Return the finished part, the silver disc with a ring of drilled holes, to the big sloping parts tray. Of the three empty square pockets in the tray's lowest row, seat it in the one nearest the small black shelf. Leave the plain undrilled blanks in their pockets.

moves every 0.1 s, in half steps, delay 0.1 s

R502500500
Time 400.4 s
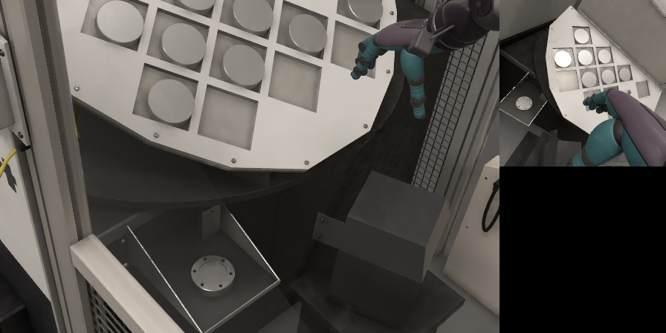C545 R557669459500600500434500575096t515488623i521606624m504606625r487607622l472604602e627589372

R494518500
R478546501500498500500
R462582500500496500500
R450610500
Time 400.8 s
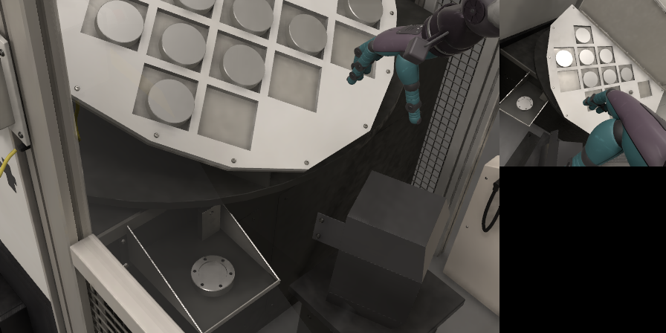C545 R555673459500600500434500575096t515488623i521606624m504606625r487607622l472604602e625589373

R444626497500494500500
R440630499500494500500
R438632501500492500500
R436632505500492502500
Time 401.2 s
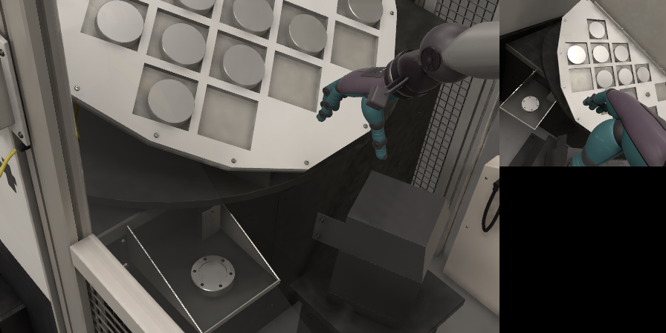C545 R546693459501600500431501572096t515488623i521606624m504606625r487607622l472604602e615590384

R436632507500492502500
R435630511502492502500
R435630509502492502500
R436630507502490502500
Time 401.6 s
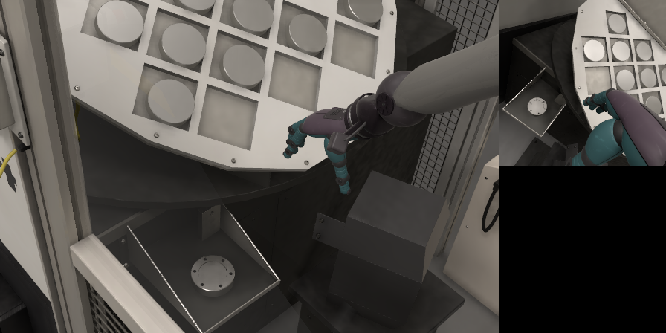C545 R535715460500600500428501569096t515488623i521606624m504606625r487607622l472604602e600596400

R438632503500490502500
R438632499500490502500
R440634497500492500500
R442634493500492500500
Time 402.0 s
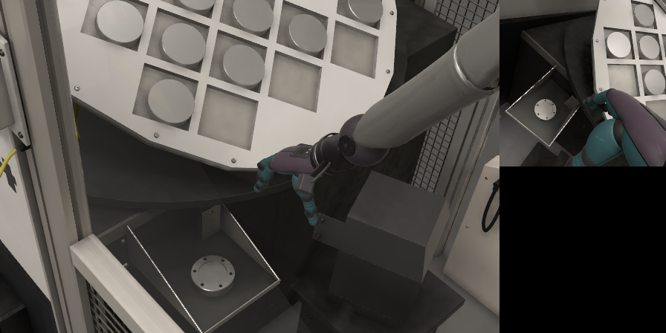C545 R524737461500600500424501565096t515488623i521606624m504606625r487607622l472604602e586608416

R442634491502492500500
R442634493502492502500
R440632499502492502500
R436632505500494502500
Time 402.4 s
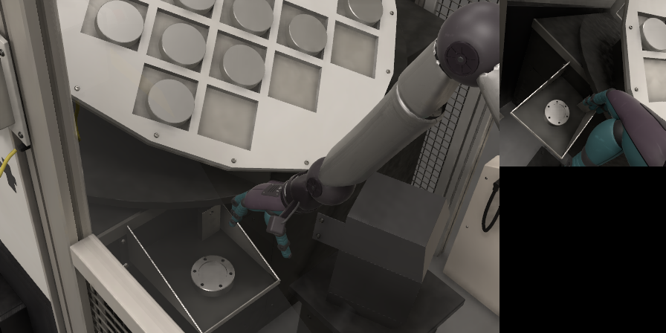C545 R514759460501600500421501561096t515488623i521606624m504606625r487607622l472604602e572625426

R435626515
R435618527
R438604535502498502500
R444588539
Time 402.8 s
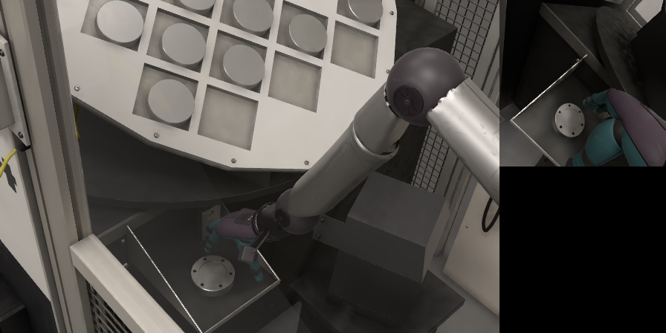C545 R503780462501600499420501560096t515488623i521606624m504606625r487607622l472604602e562646431

R454572536
R466558530
R479540523
hold
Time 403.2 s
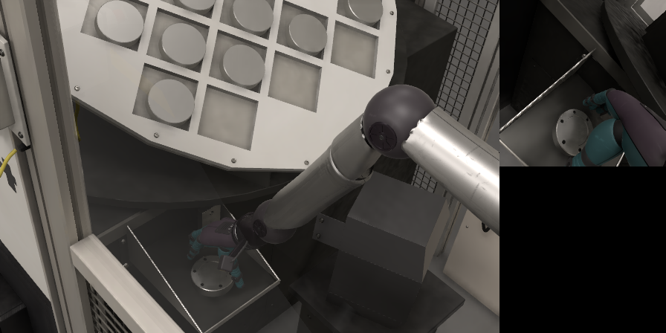C545 R495792468500600500419500559096t515488623i521606624m504606625r487607622l472604602e557662433

hold
R500500502500500500500
R502498500
hold
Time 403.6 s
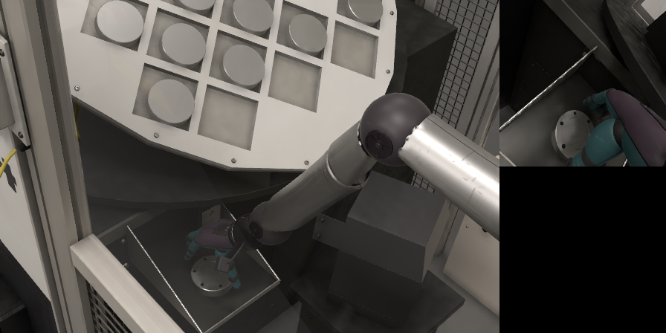C545 R494794469500600500419500559096t515488623i521606624m504606625r487607622l472604602e557666433

R502500502
R500508508
R499520514500502500500
R499528512
R502530506
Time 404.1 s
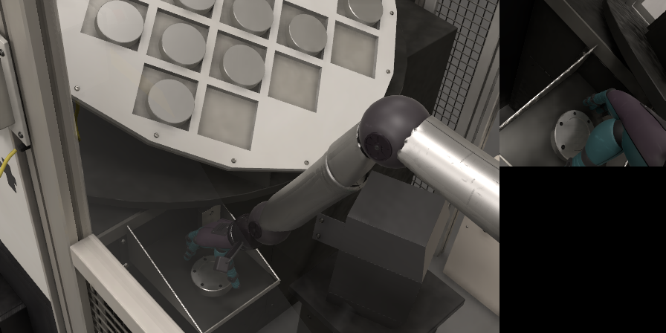C545 R494795470500600500419500559096t515488623i521606624m504606625r487607622l472604602e557667433

R502526502
R502522500
hold
R502506500
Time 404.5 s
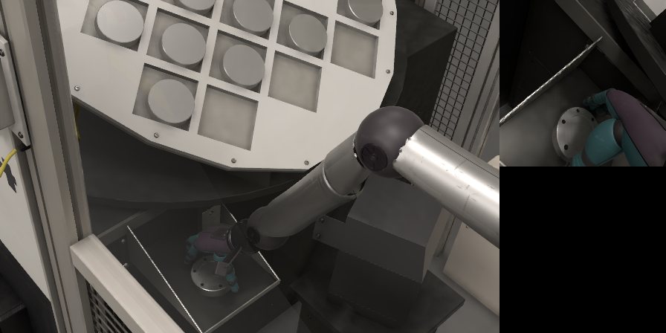C545 R494800471500600500420501560096t515488623i521606624m504606625r487607622l472604602e556672433

hold
hold
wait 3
R504496500
hold
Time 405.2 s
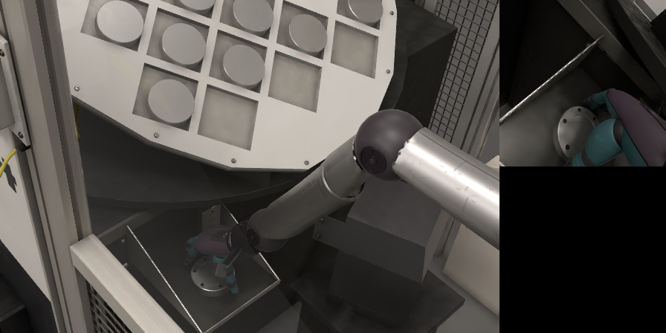C545 R494801471500600500420500560096t515488623i521606624m504606625r487607622l472604602e556673433

hold
hold
Rt500501500i500499500m500499500r500499500l500499500
R502500498t500505501i500495501m500495500r500495500l500497502
Ri500493501
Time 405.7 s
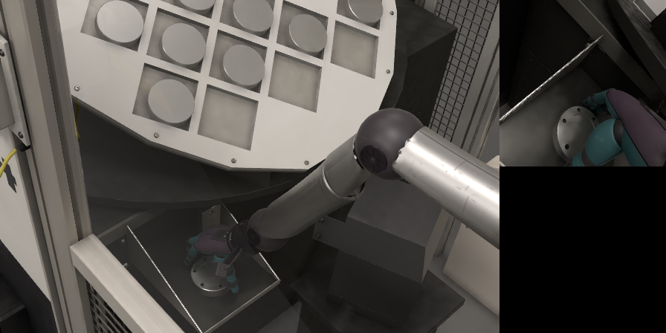C545 R494801471500600500420500560096t515489623i521604625m504606625r487606622l472603603e556673433

Rt500508501i500493501m500495500r500495500
Rt500507500i500494500m500495500r500495500l500497501
Rt500506500i500500499m500495500r500495500l500497502
Rt500502500i500501500m500495500r500495500l500499501
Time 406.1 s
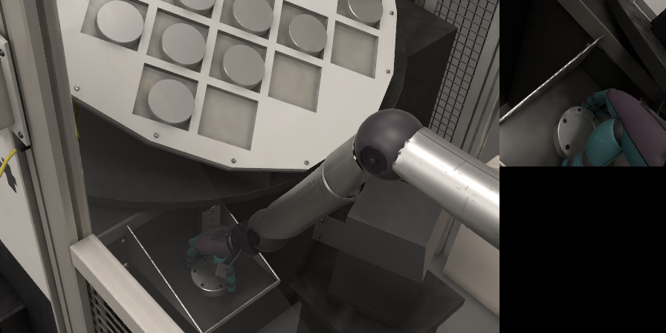C545 R494801471500600500420500560085t515497624i521597625m504599625r488599622l472600605e556673433

Rt500509501i500494501m500498500r500494500l500498501
Rt501528500i499484502m500493500l501494503
Rt502545495i499475501m500487500
Rt503551492i499473500m500485500r500493500
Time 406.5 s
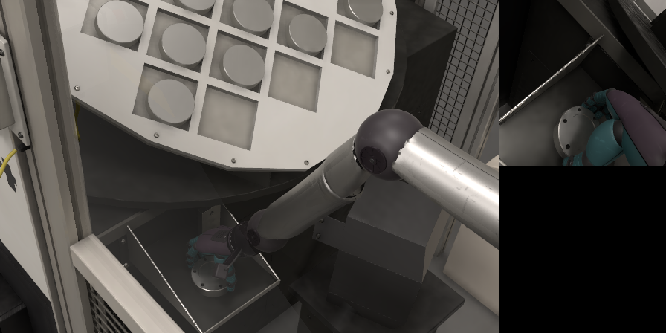C545 R494801471500600500420500560082t515500624i521596625m504598625r487594622l473594607e556673433

R502498500t503550491i499472500m500484500l500499501
Ri499471500
Rr501492500
Rt502549491
R504488496
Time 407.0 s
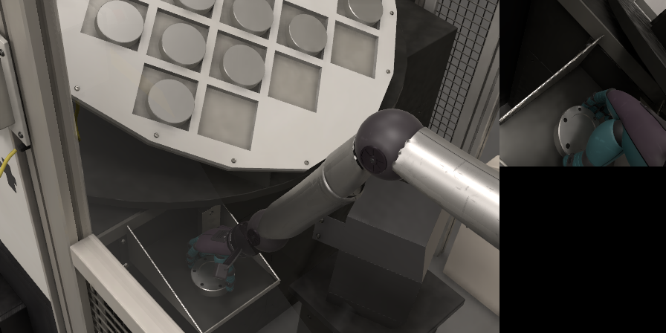C545 R494801471500600500420501560080t516502625i521596625m503598625r487593621l473591609e556673433

R507476488
R513458475
R520442461
R524426455
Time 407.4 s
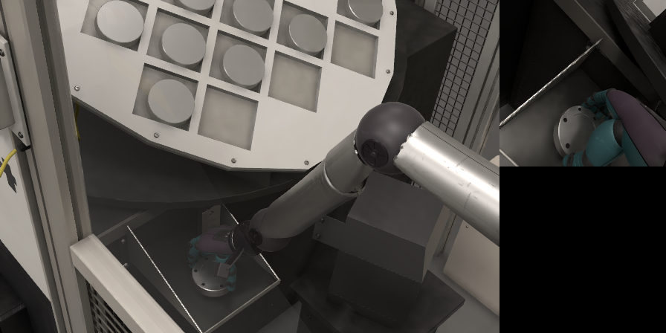C545 R495797469500600500420500560080t516502625i521596625m503598625r487593621l473591609e556670433

R526422455
R520440469t500549490m501484499
R513466483
hold
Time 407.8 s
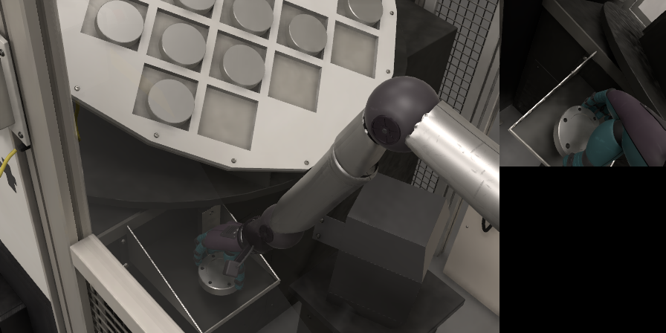C545 R498787462500600500420500560080t516502625i521596625m503598625r487593621l473591609e557656430

R502494498
hold
hold
hold
R508466496504500504500
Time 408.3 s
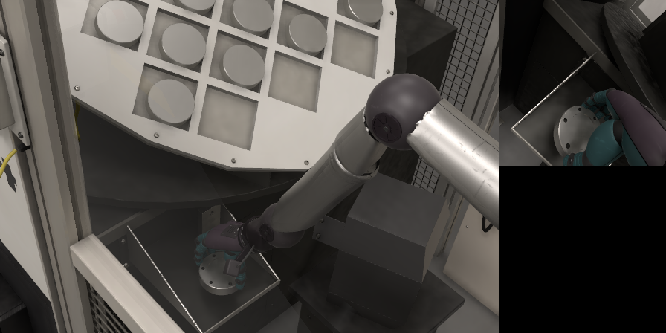C545 R499786462500600500420500560080t515502625i521596625m504598625r487593621l473591609e557655430

R514434495506502506500e520446499
R521400489511502511500
R527382487513504513500
R529370485517504517500
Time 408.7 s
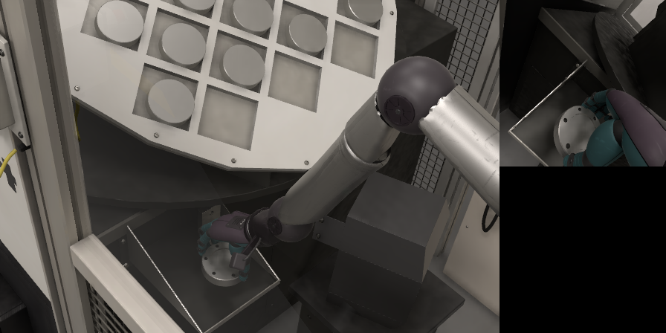C545 R500776461496600504420495560080t515502625i521596625m504598625r487593621l473591609e559648429

R529366489519506519500
R530364497521506521500
R530366509521508521500
R527370527521508523500
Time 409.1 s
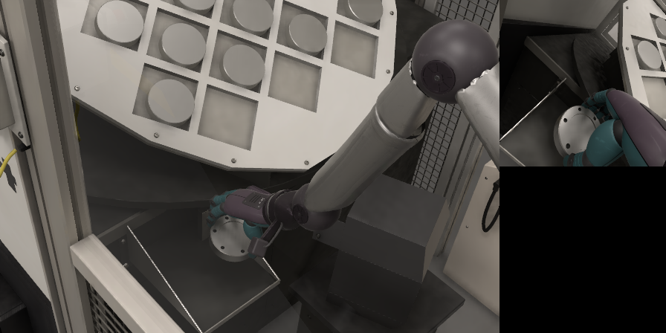C545 R504755460486598515424480561080t515502625i521596625m504598625r487593621l473591609e566631425

R522376545521506523500
R517392567521506523500t500549491r502492501
R510408589521506521500
R503426606519506519500
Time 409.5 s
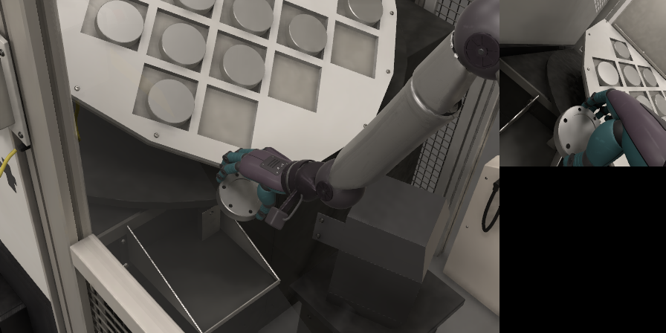C545 R507735468474593527430463561080t515501625i521596625m504598625r487593622l473591609e575619422

R498440616519506517500
R496454618515504515500r501493500
R494462614511504511500
R493468604
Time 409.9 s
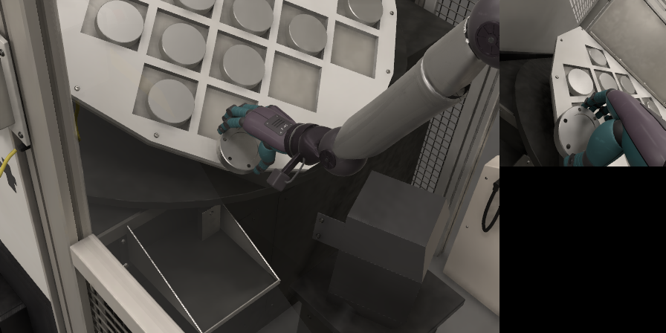C545 R506726487467587537436451559080t514501624i521596625m504598625r487593622l473591609e580619427

R494476590
R492486572
R493496556
R494500534
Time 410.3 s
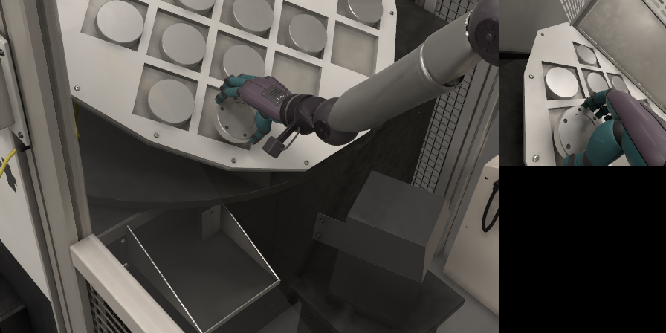C545 R504723502466586538437449559080t514501624i521596625m504598625r487593622l473591609e583623432

hold
hold
hold
hold
hold
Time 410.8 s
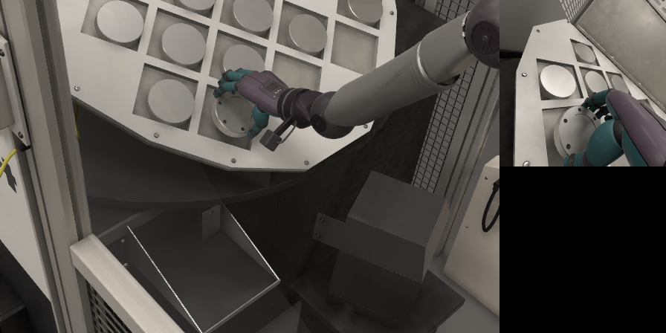C545 R503723505466586539437449559080t514501624i521596625m504598625r487593622l473591609e583625435

R498512504500498500500
R494526510
R493534512t502549491
R494532508
R498522504
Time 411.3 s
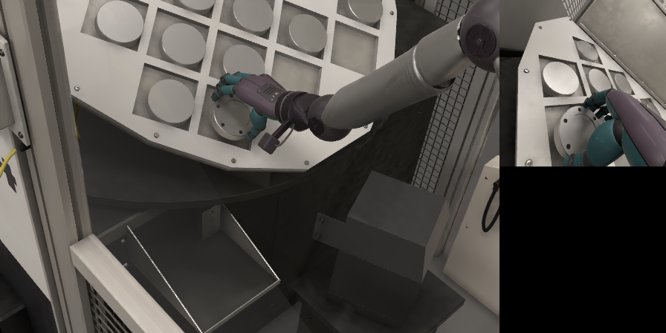C545 R502727506466586538436449558080t514501624i521596625m504598625r487593622l473591609e582628437

R500516500
hold
hold
hold
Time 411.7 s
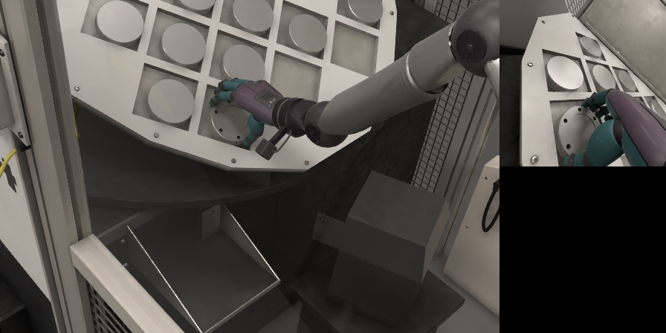C545 R502731507466586538436449558080t514501624i521596625m504598625r487593622l473591609e581631438

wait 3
R502498498
hold
Rt503549491i498472499
hold
hold
R502500498t501526499i499486501m501492500r501496500l500501500
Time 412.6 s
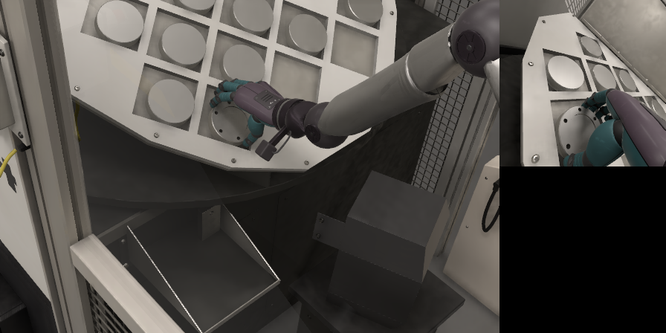C545 R502731507466586538436449558080t515501624i521596625m504598625r487593622l473591609e581631438

Rt499500500i501500500m501500500r500501500l500501500
Rt499498500i500502500m500502500r500502500l500502499
Rt499497500i500504500m500504500r500505500l500503499
Rt500493500i500507500m500507500r500508500l500508496
Rt500493499i500504500m500504500
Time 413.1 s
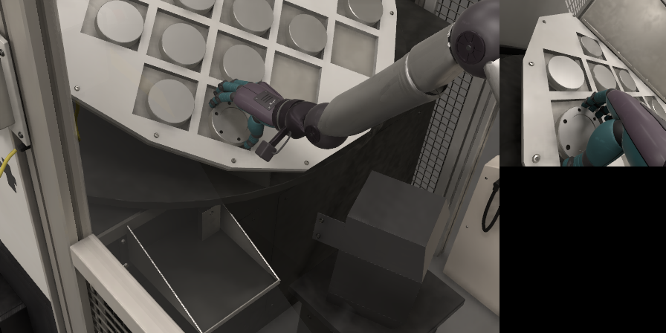C545 R501731507466586538437449558087t514497624i521599625m504600625r487596622l473591608e581631438

R504500500500498500500t501494499i500500501m500499500l499507497
R504500498
R508492494t501494498m500498500
R515476487t500493498
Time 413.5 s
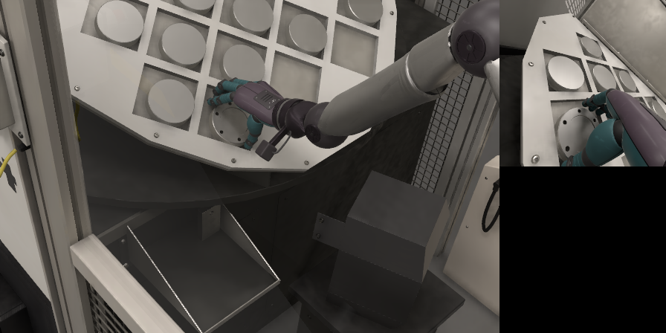C545 R501731507466586538436449558091t515495625i521601626m504602625r487602622l473599605e581631438

R525454473t500492498
R536430460t500499500
R549422446t500503501
R557420437
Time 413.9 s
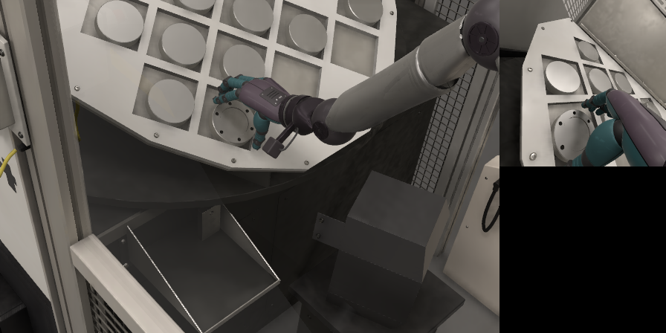C545 R504725504465586538436449557096t515488623i521600626m504602625r487602622l472601604e584625435

R557430437
R553442441
R542460454
R527478471
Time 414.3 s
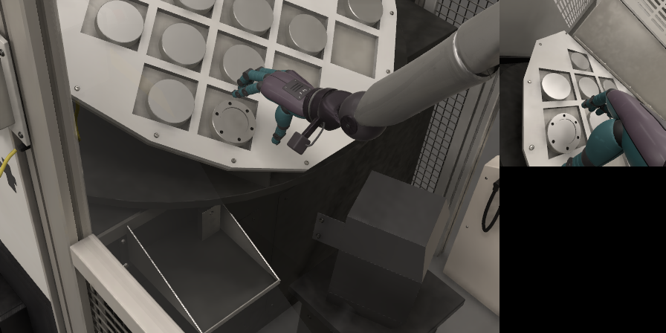C545 R513713494465586538436449557094t515492624i521600626m504602625r487602622l472601604e591612427

hold
hold
hold
hold
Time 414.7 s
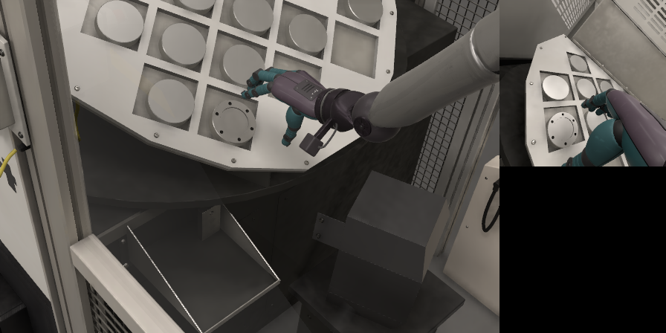C545 R516711490465586538436449557094t515492624i521600626m504602625r487602622l472601604e593609424

hold
hold
hold
hold
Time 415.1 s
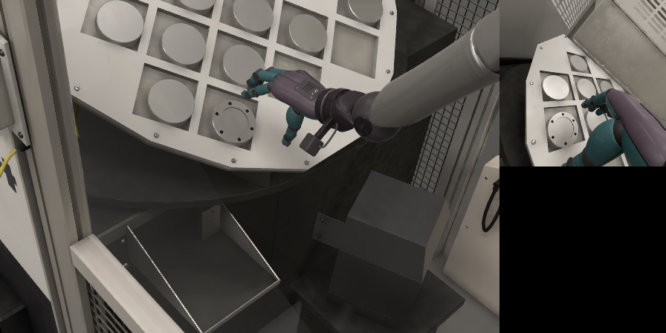C545 R516711490466586538436449557094t515492624i521600626m504602625r487602622l472601604e593609424

hold
hold
hold
hold
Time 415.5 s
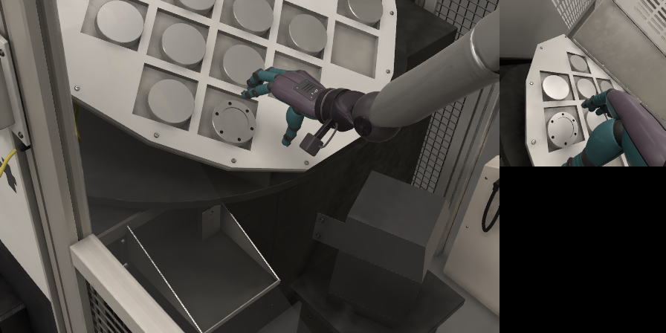C545 R516711490466586538436449557094t515492624i521600626m504602625r487602622l472601604e593609424

done
